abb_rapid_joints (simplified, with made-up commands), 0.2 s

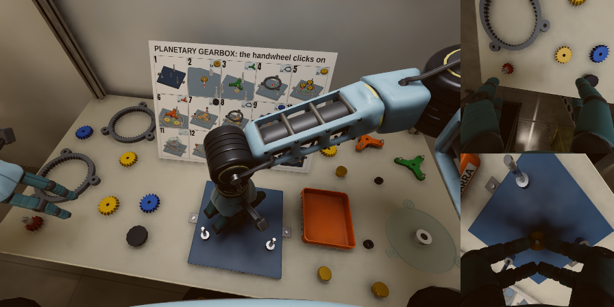R joints 94 18 -106 121 -92 79 157, 299 -16 50, -3 -7 -100, -57 82 -4, 15, tips 19 -16 109, 19 16 109, -19 7 105, -19 -7 105. L joints 122 109 -114 139 -92 102 -58, 291 372 134, 0 0 -100, 0 -100 0, 112, tips 19 66 131, 19 -66 131, -19 -66 131, -19 66 131. Torso joints 702. Base. Head -1 56. Camera 124 0 540, 56 -1 -83, -2 -100 0
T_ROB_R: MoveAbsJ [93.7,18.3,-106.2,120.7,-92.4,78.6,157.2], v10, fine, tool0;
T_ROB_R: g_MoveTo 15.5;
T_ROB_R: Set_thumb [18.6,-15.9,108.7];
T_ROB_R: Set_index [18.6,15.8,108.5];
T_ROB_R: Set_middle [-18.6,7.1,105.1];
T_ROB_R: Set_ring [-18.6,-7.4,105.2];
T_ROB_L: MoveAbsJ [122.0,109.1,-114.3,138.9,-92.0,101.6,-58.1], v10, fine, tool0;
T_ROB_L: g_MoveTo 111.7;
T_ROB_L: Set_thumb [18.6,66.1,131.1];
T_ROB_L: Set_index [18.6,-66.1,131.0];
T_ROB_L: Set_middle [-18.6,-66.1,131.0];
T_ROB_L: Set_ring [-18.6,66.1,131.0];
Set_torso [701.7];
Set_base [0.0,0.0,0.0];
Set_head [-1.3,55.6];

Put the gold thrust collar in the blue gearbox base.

T_ROB_R: MoveAbsJ [92.9,18.0,-107.1,120.3,-93.7,77.9,157.3], v40, fine, tool0;
T_ROB_R: g_MoveTo 0.4;
T_ROB_R: Set_thumb [18.6,-11.5,105.9];
T_ROB_R: Set_index [18.6,8.0,103.9];
T_ROB_R: Set_middle [-18.6,6.6,104.9];
T_ROB_R: Set_ring [-18.6,-7.2,104.9];
Set_base [0.0,0.1,0.0];
